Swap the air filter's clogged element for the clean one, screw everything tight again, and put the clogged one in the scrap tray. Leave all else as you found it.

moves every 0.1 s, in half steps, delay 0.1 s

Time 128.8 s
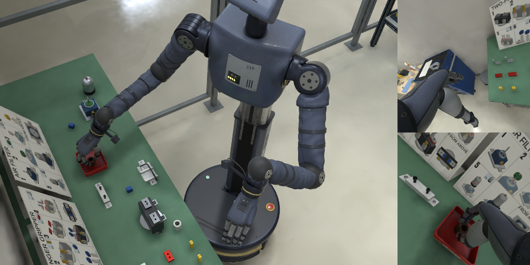C553 R394907517500600499421500438022t515527624i524563625m506567625r490543556l478542551e464854594 L531839414500600500548500588096t515512623i521394624m504394625r487393622l472396602e598842461

R497478500500490500500t500496500i500504500m500504500
R499450498500480500500t500491500i500511500m500509500r500498503l501498502
R505422496500466500500t500493500m500507500r500499503l500499503
R518406487500456500500i500507500r500498506l501498506
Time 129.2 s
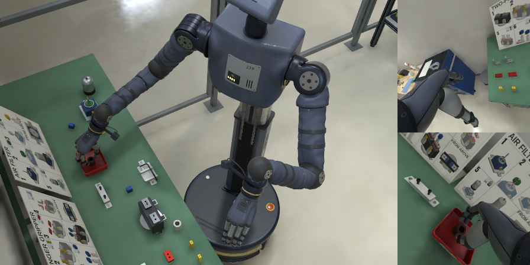C553 R394902517500600500426500432033t515522624i524569625m506572626r490543556l478541551e461851597 L530839414500600500548500588096t515512623i521394624m504394625r487393622l472396602e598842461

R550426463500456500500r500499503l500499505
R580456437500460500500l500500502
R594480425502464499500r500500502l500500502
R597492422500468497500
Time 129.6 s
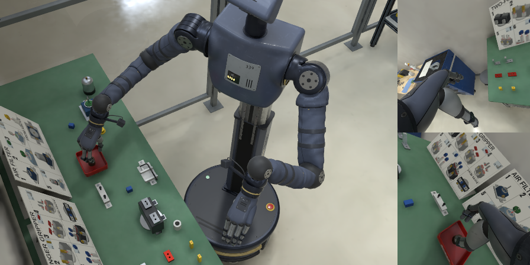C553 R404887510499600500451499413043t515517624i524575625m506576626r490541561l478540557e453845601 L530839414500600500548500588096t515512623i521394624m504394625r487393622l472396602e598842461

R598498424499470498500r500500502l501499503e510522457
R597500425499472498500r500500502l500500501
R595498426499472498500r500500502l500500501
R595498426500470500500
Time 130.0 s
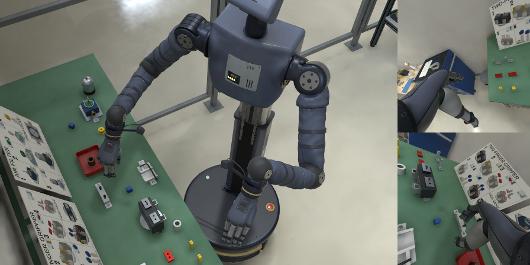C553 R426886493500600500473500404044t515517624i524575625m506576626r490541564l479539559e454849591 L530839414500600500548500588096t515512623i521394624m504394625r487393622l472396602e598842461

R597498425500470500500r500499501
R598498424499472498500
R597496425499472498500
R595496426500472500500
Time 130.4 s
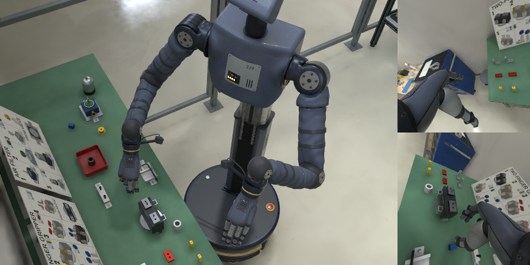C553 R447886476500600500495500400044t515517624i524575625m506576626r490540566l478539560e456853578 L530839414500600500548500588096t515512623i521394624m504394625r487393622l472396602e598842461

R595496424500472500500e526512420
R595498424499470498500
R595502424497470500500
R589512429498474501500
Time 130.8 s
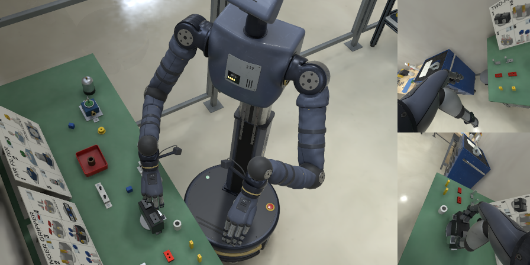C553 R468885460500600500518500402044t515517624i524575625m506576626r490540566l478539560e461855560 L530839414500600500548500588096t515512623i521394624m504394625r487393622l472396602e598842461

R566536448500480500500
R541556470499488498500e513498475
R518554487e495496494
R503538497
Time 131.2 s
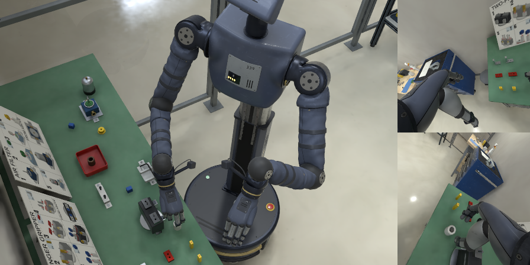C553 R484892448500600500533500406044t515517624i524576625m506576626r490540566l478539560e466854548 L531839414500600500548500588096t515512623i521394624m504394625r487393622l472396602e598842461

R497520503
R500506503500500500500
hold
hold
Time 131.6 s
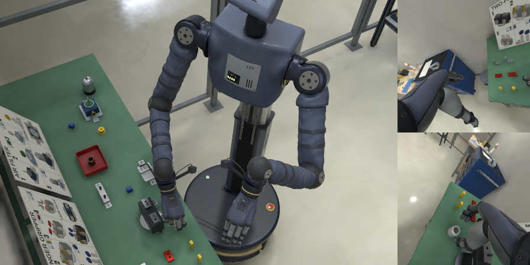C553 R484898447500600500533500406044t515517624i524576625m506576626r490540566l478539560e465854548 L530839414500600500548500588096t515512623i521394624m504394625r487393622l472396602e598842461

R497522500
R496544501
R498548501
R500538500
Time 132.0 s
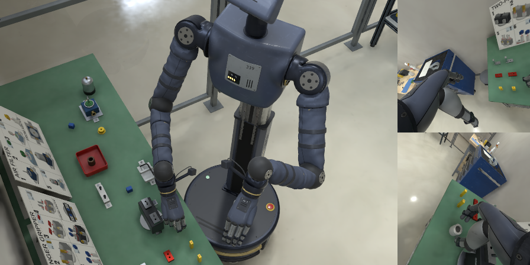C553 R484904447500600500533500406044t515517624i524576625m506576626r490540566l478539560e467854548 L530839414500600500548500588096t515512623i521394624m504394625r487393622l472396602e598842461

R500522500
hold
hold
hold
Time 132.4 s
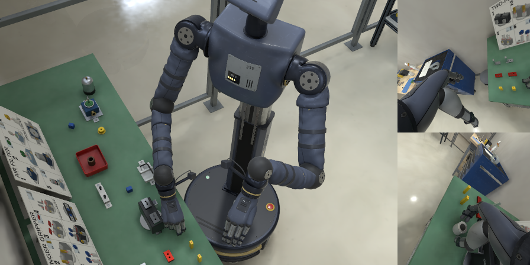C553 R484908447500600500533500406044t515517624i524576625m506576626r490540566l478539560e467855548 L530839414500600500548500588096t515512623i521394624m504394625r487393622l472396602e598842461

Rt500508501i500492501m500491500
R500500500500498500500t500512501i500489501m500488500
Rt500512500i500488500m500487500
R500500500500498500500t500512499
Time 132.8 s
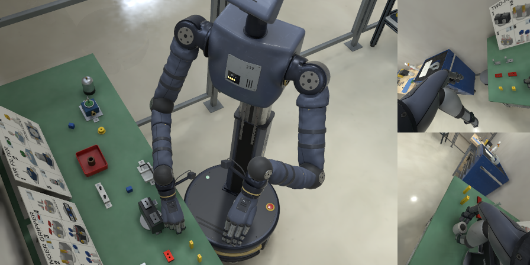C553 R484908447500600500534500406026t515526625i524567626m506567626r490540566l478539560e467855548 L530839414500600500548500588096t515512623i521394624m504394625r487393622l472396602e598842461

Rt500506498i499496499m500497499
R501496502t501518494i498491497m500493496r500501498l501500498
R501476502t503529489i497486495m500487493r500500497
R500450500t504532487i497484494m499486493r500500497l501500497
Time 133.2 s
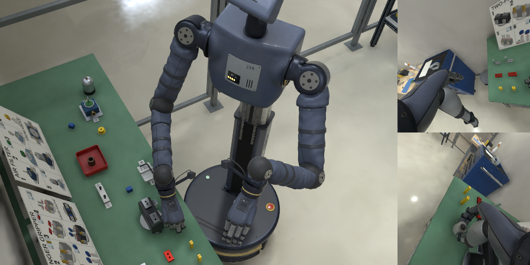C553 R484907447500600500535500406022t515528624i524565626m506565625r490540565l479539559e467854548 L530839414500600500548500588096t515512623i521394624m504394625r487393622l472396602e598842461

R498418501i497483495m499485494r500500497
R495394507500504500500t503531488i498483494r500500497l501500497
R479392528500512500500r500500497
R463406552502522499500t502530488r500500497l500500498
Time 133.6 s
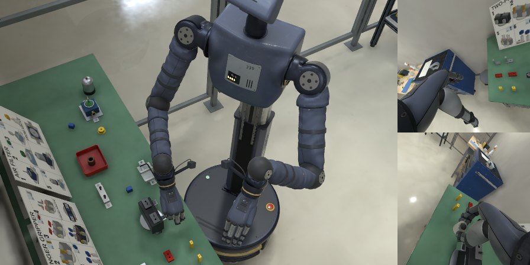C553 R483887448500600499532499405020t516529624i524565626m505564625r490540561l479539555e463853548 L530839414500600500548500588096t515512623i521394624m504394625r487393622l472396602e598842461

R446440581502530499500r500501497l500500498
R431474598500536500500
R428492607502540499500t501530488i497487495m500484492l500501498
R426498608502540499500r499501498
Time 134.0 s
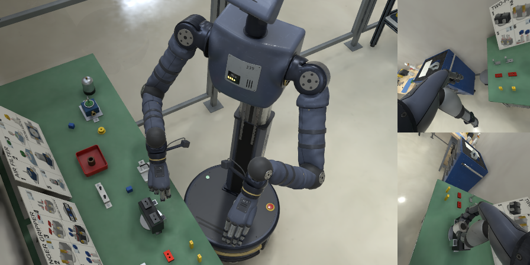C553 R470876467500600499509499400018t516530624i525562625m505565625r491541558l479539553e457853563 L530839414500600500548500588096t515512623i521394624m504394625r487393622l472396602e598842461

R427502605503540500500e500492611
R425504603501540502500
R425504603501540502500m501485493r500502499l500501499
R428502604503540500500
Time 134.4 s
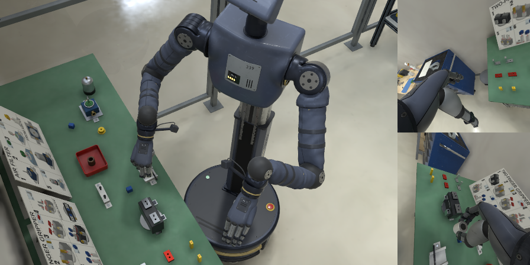C553 R454876489500600499478499402019t516529624i524563625m505564625r490542556l479540552e456851588 L530839414500600500548500588096t515512623i521394624m504394625r487393622l472396602e598842461

R427502605503540500500
R424502605500540500500
R427502605500540500500e540470584
R427502605501540502500
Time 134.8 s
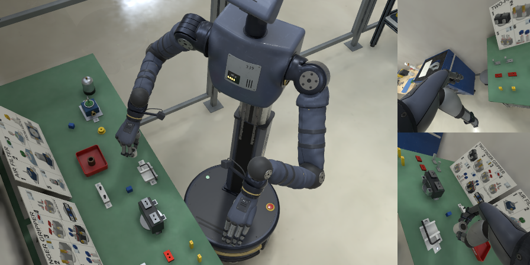C553 R438876512500600499450499413020t515529624i525564625m506565625r490543556l478541551e460844610 L530839414500600500548500588096t515512623i521394624m504394625r487393622l472396602e598842461

R428504604501540502500
R428504604503540500500
R428502607503540500500
R425502606501540502500
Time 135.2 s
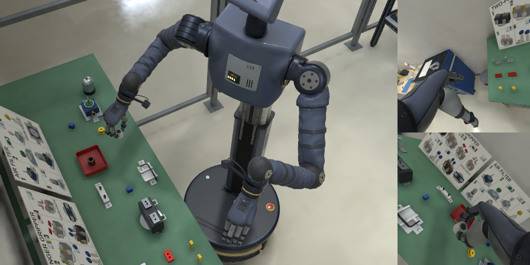C553 R422876535500600499427500432020t515529624i525564625m506565625r490543556l478541551e470838624 L531839414500600500548500588096t515512623i521394624m504394625r487393622l472396602e598842461

R425504606500542500500
R427502605500542500500
R428502604503540500500
R428502604503540500500
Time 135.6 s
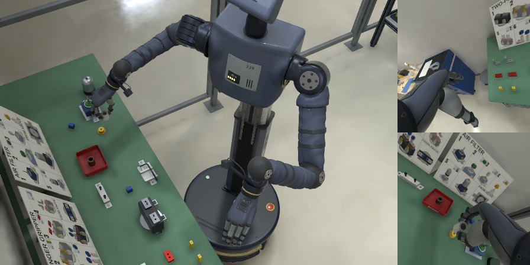C553 R406876557500600499410500457020t515529624i525564625m506565625r490543556l478541551e478836630 L530839414500600500548500588096t515512623i521394624m504394625r487393622l472396602e598842461

R428500604501540502500
R431500601501538502500
R438502590500534500500i496484495e490498501
R446506575500530500500e486498499
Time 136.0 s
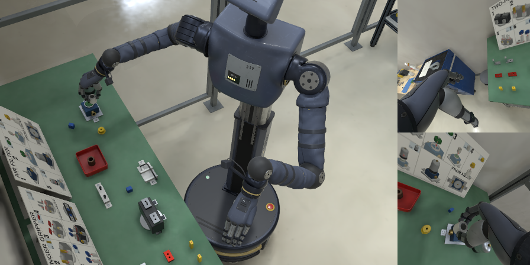C553 R390877579500600499401500485020t515529624i525564625m506565625r490543556l478541551e480835631 L530839414500600500548500588096t515512623i521394624m504394625r487393622l472396602e598842461

R465514551501520502500
R482520526501510502500
R493516511
hold
